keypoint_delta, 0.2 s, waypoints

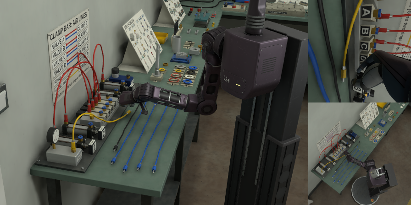R -95 880 1724, 5 67 74, -100 2 5, 10, tips 12 23 105, 13 55 105, 6 37 62, -8 34 56, -18 33 50. Base. Camera 924, 1 45 89, 100 -3 0

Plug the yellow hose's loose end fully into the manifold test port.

R499507500498501500507501500t500500500i500500500m500500500l500500500 B500500500
